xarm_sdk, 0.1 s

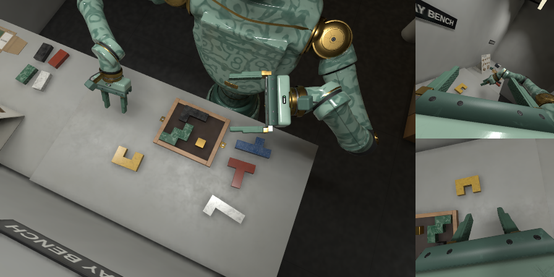R 441 -339 1017, 49 5 -87, 9 -100 0, 55. L 398 68 1313, 40 -91 -7, -88 -40 24, 110. Base. Camera 649 105 1823, -28 -11 -96, -40 92 1
right.set_servo_cartesian([441.2, -338.9, 1017.3, -180.0, -29.2, 5.4])
right.set_gripper_position(429)
left.set_servo_cartesian([397.9, 68.2, 1312.5, 106.1, -75.2, 7.9])
left.set_gripper_position(850)
base.move(0.0, 0.0, 0.0)

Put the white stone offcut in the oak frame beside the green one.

right.set_servo_cartesian([441.0, -338.8, 1017.2, -180.0, -29.2, 5.5])
left.set_servo_cartesian([398.9, 67.2, 1312.1, 105.6, -74.7, 8.3])
base.move(0.0, -0.1, 0.0)
